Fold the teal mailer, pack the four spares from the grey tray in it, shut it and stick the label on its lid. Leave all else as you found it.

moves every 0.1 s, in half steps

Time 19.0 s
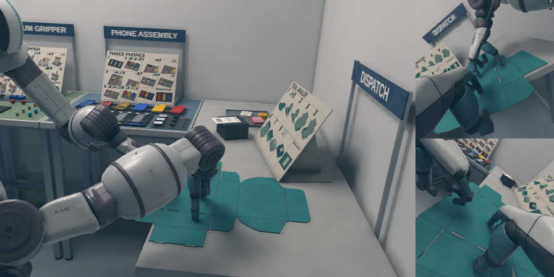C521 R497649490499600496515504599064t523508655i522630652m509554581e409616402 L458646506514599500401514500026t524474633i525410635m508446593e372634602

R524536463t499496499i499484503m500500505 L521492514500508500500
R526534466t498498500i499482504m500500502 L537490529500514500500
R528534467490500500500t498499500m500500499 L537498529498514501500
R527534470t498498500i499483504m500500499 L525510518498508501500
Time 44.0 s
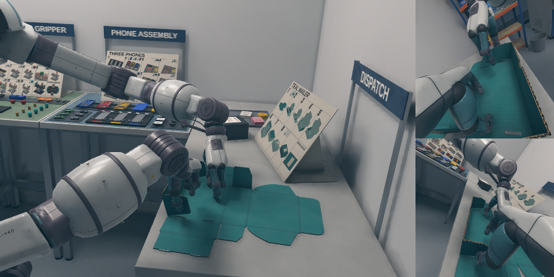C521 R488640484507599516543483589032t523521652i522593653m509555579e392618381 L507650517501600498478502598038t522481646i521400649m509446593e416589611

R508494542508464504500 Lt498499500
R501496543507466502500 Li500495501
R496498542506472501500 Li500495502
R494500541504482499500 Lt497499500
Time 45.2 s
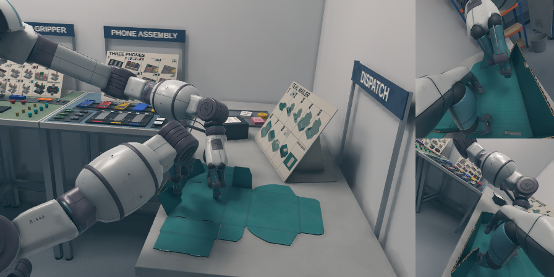C521 R483636502504598520516479596034t521521652i522595653m509556581e401618392 L507650517501600497478503598037t520480646i521400650m509446593e415590611

R529408476500502500500
R537416460498504501500m500500498
R546450439497506503500
R555486422495508504500 Lt498501501
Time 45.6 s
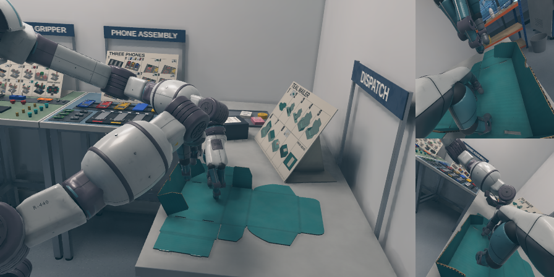C521 R490621494504598519519480596032t522522652i522593653m509556579e407610389 L507650517501600497478503598037t520480646i521400650m509446593e415589611

R560512410495508504500t499491499i499509498m500499514
R561520404496508501500t499492499i499508500 Li501492501
R559526405496510501500t500497501i500502500m500500509 Lt498502501
R558530409493510501500t501505501i501494500m500500497
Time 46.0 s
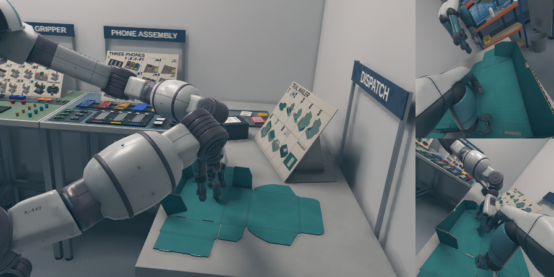C521 R503624471504599515526484595040t522516652i522599652m509554591e406606383 L507650517501600498478502598037t520480646i522400650m509446593e416589611

R557542425t501507500m500500496 Lt497502500i500491501
R557560443497504500500t500505500m500500496
R554572459t500502500m500500496 Lt497503500
R552574466t500499500m500500496 Lt498502501
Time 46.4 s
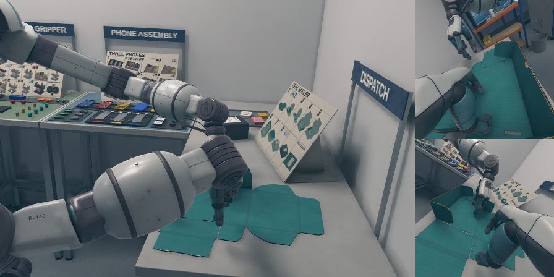C521 R514637459504599514528486595032t522522653i522594652m509554585e407605383 L507650517501600497478503598037t519480646i522400650m509446593e415589611

R538556477t500499500m500500496 Lt499503501
R518528490m500500496 Li500490501
Rm500500496
Rm500501497
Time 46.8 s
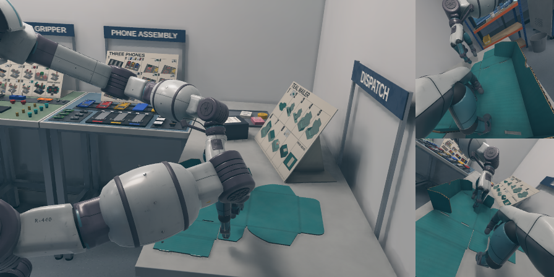C521 R517641457504599514528486595033t522521652i522594652m509555581e408606385 L507650517501600498478502598037t519480646i522400650m509446593e416589611

hold
Rm500501499
Lt498503500
R507508499
R509508498 Lt499503500i500489501
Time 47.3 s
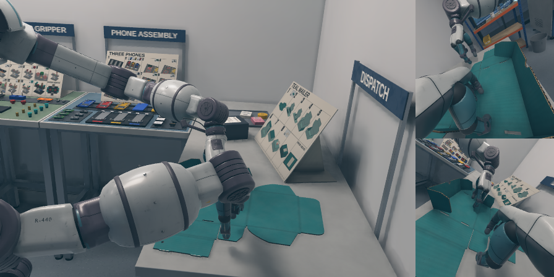C521 R517642457504599513529486595033t522521652i522594652m509556579e408606386 L507650517501600497478503598038t518481646i522399650m509446593e416589611

R507506499
hold
Lt500502500
Lt501502500
R504508499t500493498i500505495m500499514
R504516499t501497491i501502489
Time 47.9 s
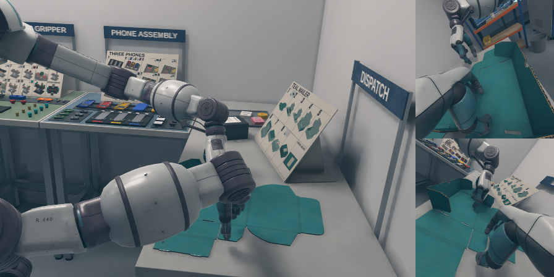C521 R518642457504599513528486595035t522519652i523595651m509555582e408606386 L507650517501600497478503598038t519481645i522399650m509446593e415590611

R503522500t502503484i502498485 Lt502501501
R503522500t502506484i501498492 Lt502501500
R506528501i501497495m500500501
R506542501t500504496i499500500 Lt503501500i499489500
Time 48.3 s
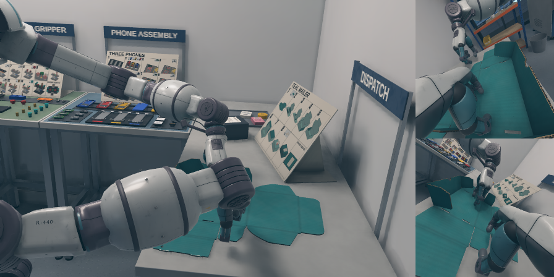C521 R518646457504599513529486595030t525523635i524593637m509555593e408607387 L507650517501600497479503598038t520481645i522399650m509446593e415590611

R504548502t500507498i500496500m500500499
R504542505t499499500i500500499m500499500 Li499489501
R506528508t500498502i500500499
R507516512t500504499i501495497m500500498 Lt503500500
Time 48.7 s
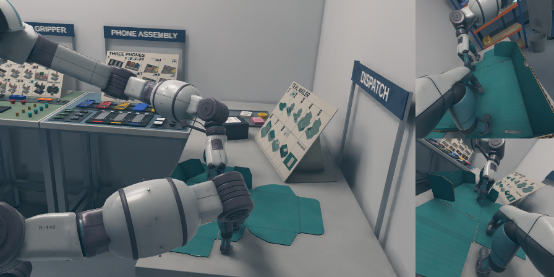C521 R518653459504599513529486595027t524526633i524591636m509554593e408610389 L507650517501600497479503598038t520480645i522398649m509446593e416589611

R507510515t501510498i502489496m500499496e508496506
R505510516t500499500i500500499m500500501 Li499490501
R506506513i499505501
R506506513501498502500i499506502
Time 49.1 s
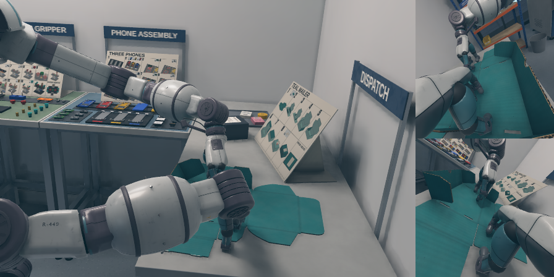C521 R519654461504599513529486595023t524527633i525587634m509554592e409609390 L507650517501600497479503598038t521480645i521399649m509446593e415589611

R505502509503498500500
R505494509507500499500 Li499490502
R505486509509500498500 Lt501499500
R503478510510500497500
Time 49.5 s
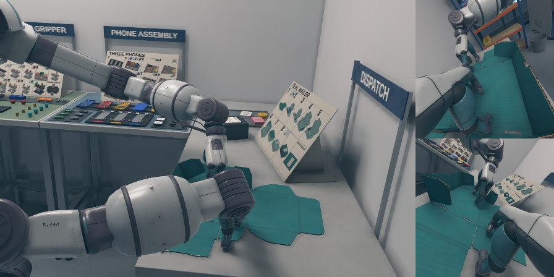C521 R519652462505599516528483594029t524523635i525590635m509554593e408609390 L507650517501600497479503598037t522480645i521400650m509446593e415590611

R503478513510500497500t500503498 Lt500501501
R504480517512500498500t500504498 Lt499505503i499488501
R504488507t501505497
R499504486498500501500 Lt499506503
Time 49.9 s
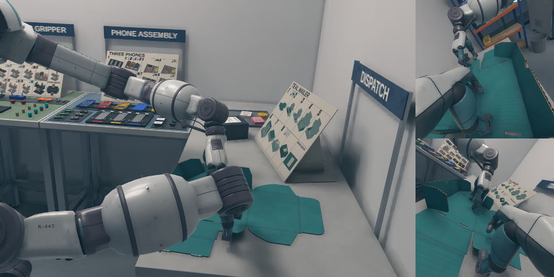C521 R519647463507597522528477593028t523523634i525590635m509554593e407610389 L507650517501600497479503598038t522480646i521397650m509446593e416589611

R495520475493500504500t501505498 Lt500506503
R499526480493500504500t500501500 Lt499507502
R504532492493500504500t500499501 Lt498509502i500494500
R506534498490500503500t500498501 Li500495500
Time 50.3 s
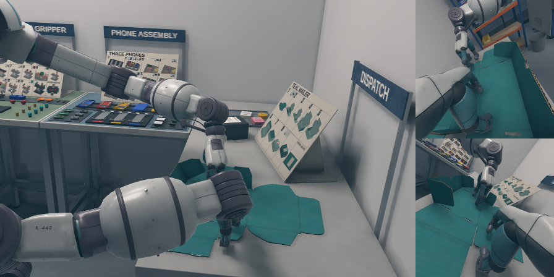C521 R518651459505598517528482594024t524528632i525590635m509554593e407609388 L507650517501600499479501598039t522479648i521395650m509446593e416589611

R507526505491500502500 Lt498510501i500496500
R506514513 Lt498510501
R507506518 Lt498511500i500497500
R508506519 Lt499510500i501497501
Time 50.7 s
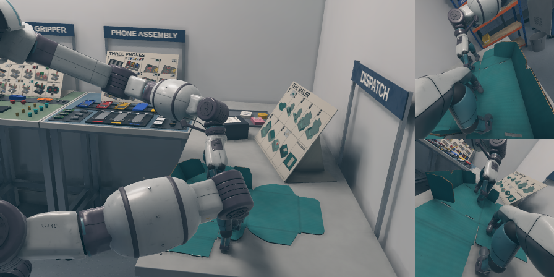C521 R518654460504599513528486595025t524527633i525590635m509554593e408609390 L507650516501600499478501598040t521481648i521396650m509446593e416589611

R508500516t500499501 Li501497501
R507490512 Lt500508500i501497501
R504480512 Lt500507500i501498501
R504476512 Lt500506500
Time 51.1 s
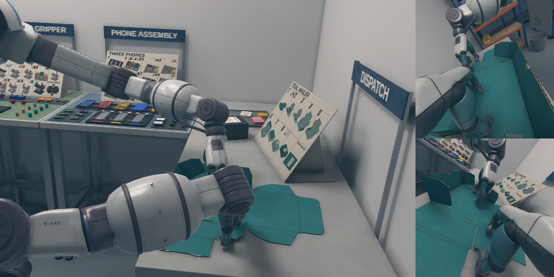C521 R519651462504599513528486595028t524524634i525590635m509554593e409609391 L507650516501600498478502598042t521483647i521397650m509446593e416589611

R505476516t500503499 Lt500504500
R508478522 Lt499503500i500499501
R508478529t500503498 Li501499501
R510480538t500504498 Lt500501500i501499501
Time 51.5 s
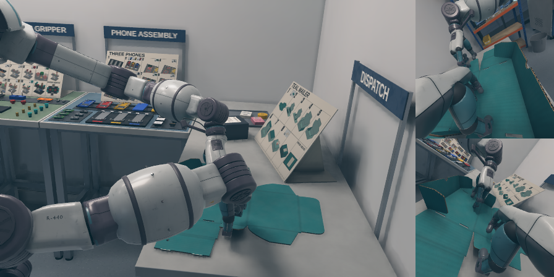C521 R519645465505599513528486595027t524524634i525590635m509554593e411607391 L507650516501600498478502598043t521485646i521397650m509446593e416589611

R511486545 Lt500499500i501499501
R512492552t501504499 Li501499501
R511502555
R513512557
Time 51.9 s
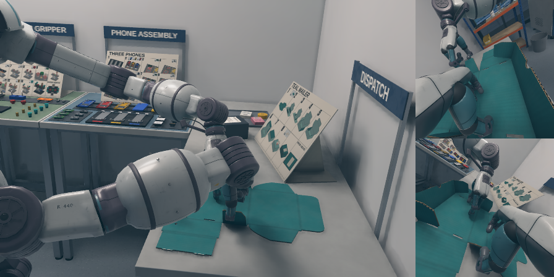C521 R521640471505599513528487595025t523527631i525590635m509554593e415605396 L507650517502600498478502598043t521485646i521398650m509446593e416589611

R515520550501500502500e514502527 Li501499501
R516504541
R510510538t500500501 Li501501501
R509516539
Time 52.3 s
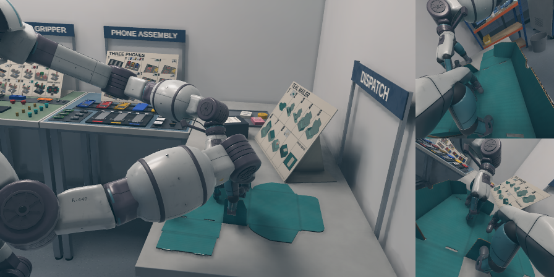C521 R523642483504599513528486595024t524528633i525590635m509554593e418605402 L507650517501600498478502598043t522484646i521398650m509446593e416589611

R510522538
R511526535
R509528534
R510532531t500499500
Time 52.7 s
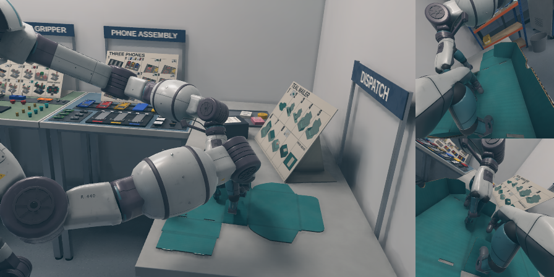C521 R524647490504599513528486595024t524527633i525590635m509554593e420607408 L507650517501600498478502598042t521485646i521398650m509446593e416589611

R508528522 Li501501501
R504516512
R503484497
R499442486
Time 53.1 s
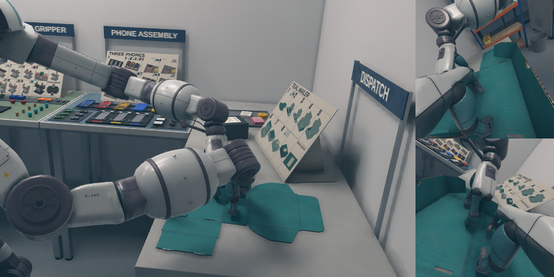C521 R525648493504599513528486595025t524526633i525590635m509554593e420607410 L507650517501600498478502598042t521485646i521398650m509446593e416589611

R496418473
R487418462
R474440446 Li501501500
R459470430e466498427
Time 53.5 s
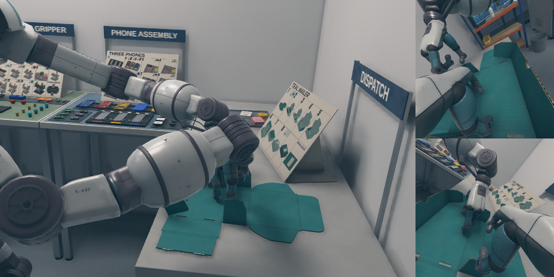C521 R521631485505599513528486595025t524526633i525590635m509554593e419603400 L507650517501600498478502598042t521485646i521398650m509446593e416589611

R447498419
R446508418 Li501502501
R446510418
R443516415
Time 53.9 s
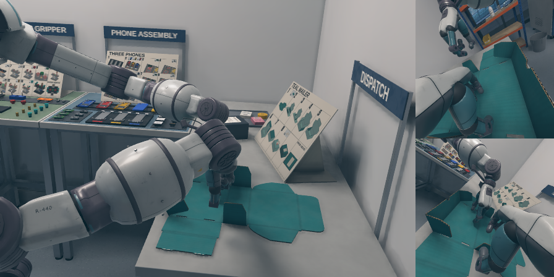C521 R510630470505599513528486595025t524526633i525590635m509554593e407605384 L507650517501600499478502598043t521485646i521398649m509446593e416589611

R442520416 Li501502501
R444522419
R449528428
R452544441
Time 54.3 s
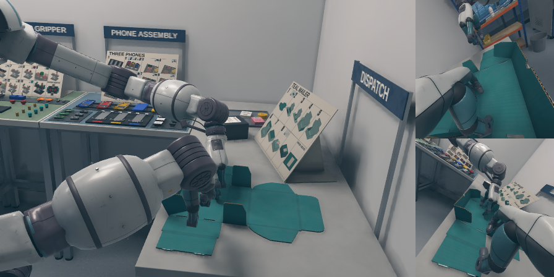C521 R497633453505599513528486595025t524526633i525590635m509554593e393606369 L507650517501600498478502598042t521485646i521398649m509446593e416589611

R458558454
R461566462 Li501503502
R472554472
R489528486
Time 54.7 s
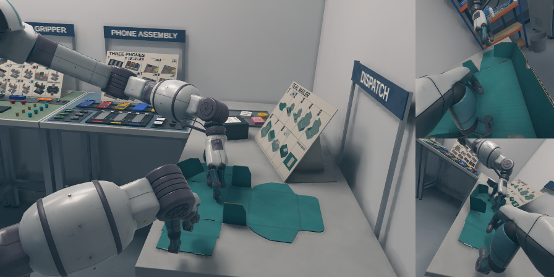C521 R487645443504599513528486595025t524526633i525590635m509554593e381609363 L507650516501600498478502598042t521485646i521400650m509446593e416589611

hold
R504504502 Li501501501
hold
hold
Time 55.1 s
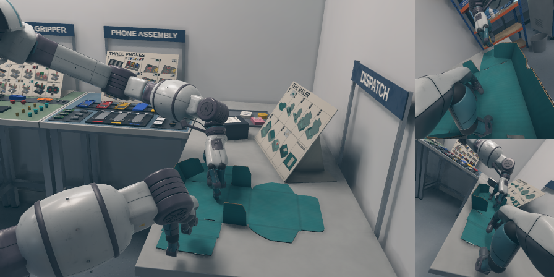C521 R487646443504599513528486595025t524526633i525590635m509554593e381609363 L507650517501600497478503598041t521484646i521400650m509446593e416589611

R511524507500498500500 Li501501500
R515542516500494500500
R514546517
R510534512
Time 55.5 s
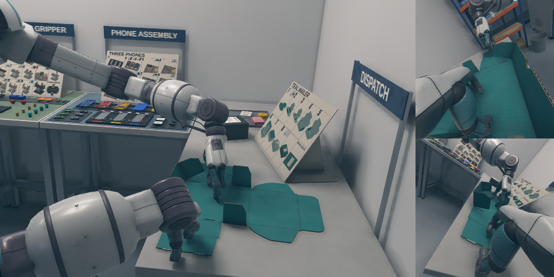C521 R488652445504599514525486596025t524526633i525590635m509554593e382612366 L507650517501600498478502598041t521484646i521399649m509446593e416589611

R506522511
R505510516
R506510521 Li502501501
R506510521
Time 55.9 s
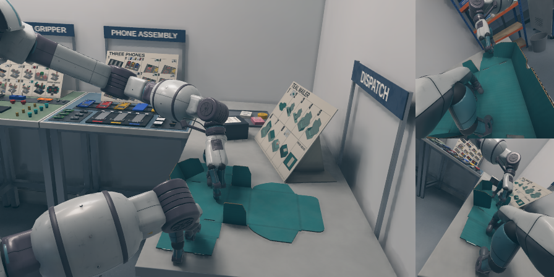C521 R489654447504599513526486596025t524527633i525590635m509554593e384612368 L507650517501600498478502598041t521484646i521399649m509446593e416589611

R505508516t500499501
R503506516503500500500
R504498515510500500500
R503490513516500497500t500502500 Lt500499500i501500501
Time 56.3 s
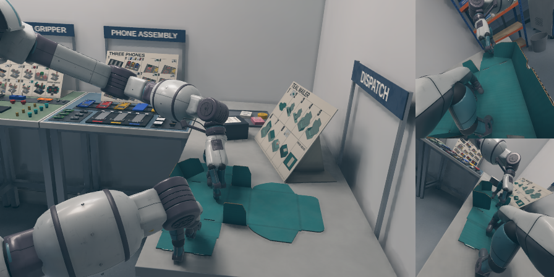C521 R489653449504599513526486596028t524523634i525590635m509554593e384613369 L507650516501600498478502598042t521484646i522399649m509446593e416589611

R503482513520500496500t500504499
R506476513520500496500t500505497
R505478516517500496500t500507497e490508500
R507478518516500495500t499507496e493506501 Lt501499500
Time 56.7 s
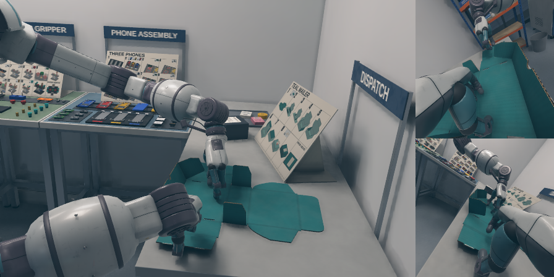C521 R489648450507596527525472593029t525522635i525590635m509554593e381615368 L508650517501600498478502598041t521484646i522401649m509446593e416589611

R506478521516500497500t499508497 Li501498502
R505482519514500499500t499508497
R502494496506500501500 Li501497502
R499508473494500502500
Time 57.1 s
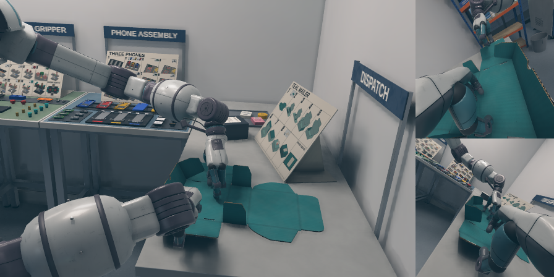C521 R489643451509594534524465590024t524527632i525590635m509554593e380615368 L508650517502600498478503598040t521484646i522401650m509446593e416589611

R499522470488500504500 Li501496501
R500532482485500504500 Lt501500500i501496501
R501538492485500504500t500497502
R502534496483502504500t500496502 Li501496501
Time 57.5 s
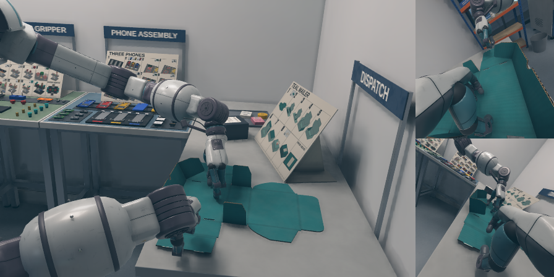C521 R489649447507597525525474593021t524530632i525590635m509554593e380613366 L508650517501600497478503598040t521483646i522400650m509446593e416589611

R503534500481500505500
R505530503483500504500 Li501495501
R504520502490500503500t500499500
R503508500
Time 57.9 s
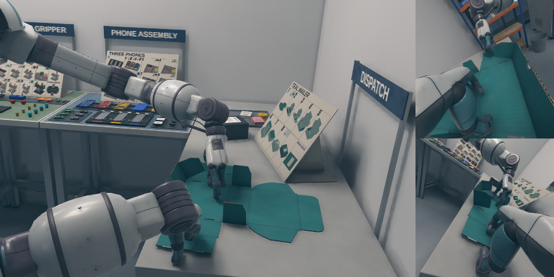C521 R489654446504599514526486596024t524527633i525590635m509554593e383612367 L508650517501600498478503598040t521483646i522400650m509446593e416589611

hold
Rt501498501
R503506500 Li500495501
R502506506 Li500494501
R503506510t501498502
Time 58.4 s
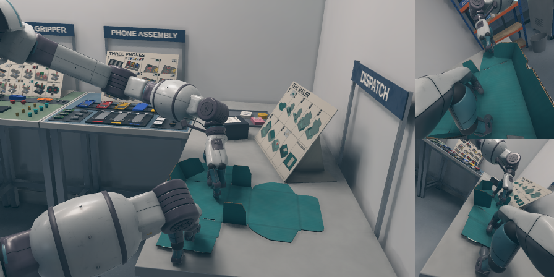C521 R489654447504599513526486596025t524526633i525590635m509554593e383612367 L507650517501600498478503598040t521483646i522400650m509446593e416589611

R504506515t501498502
R505506516
R506508521
R506506521 Lt502501500
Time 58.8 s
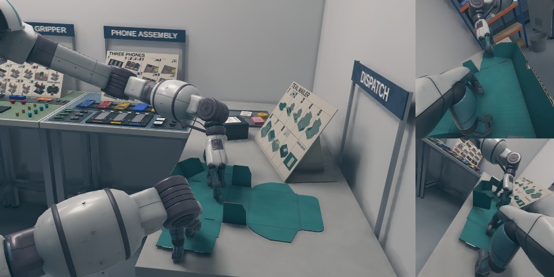C521 R489653449504599513526487596027t525524634i525590635m509554593e384612369 L507650517501600498478503598040t521483646i521400649m509446593e416589611

R504496517t500501500 Li501493501
R504484515t500503499
R505472516
R506462521t500505497
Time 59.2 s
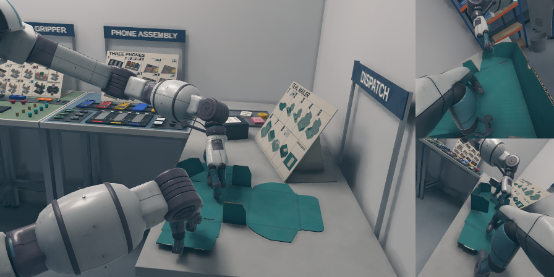C521 R489649451504599513526487596030t525521636i525590635m509554593e385612368 L508650517501600498478502598040t521484646i522400649m509446593e416589611

R507458528t499506497 Li500492501
R508456535t499507496
R511454545t499507497 Li500491501
R515450553t500506497
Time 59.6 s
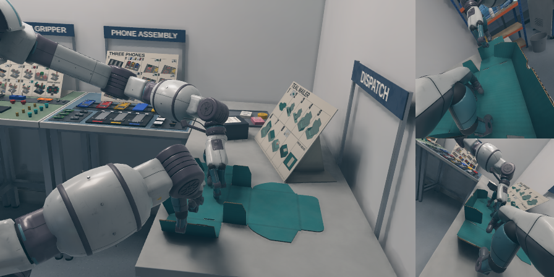C521 R490638458504599513526486596025t524526632i525590635m509554593e390610370 L507650517501600498478503598040t521483645i522399649m509446593e416589611

R516450561 Li501491502
R518454570
R519464577t499502500
R519472580t499501501
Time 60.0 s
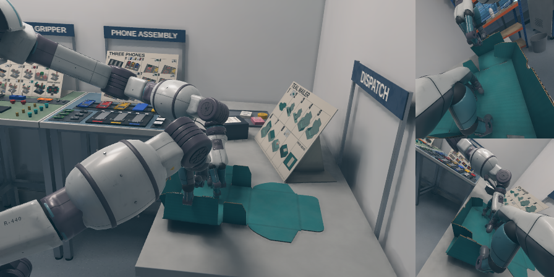C521 R493629471504599513526486596023t524529631i525590635m509554593e399608378 L508650517501600497478503598040t522483645i522399650m509446593e415589611

R518488579
R516500570t500500501 Li500491501
R513514554t500499501
R508520538
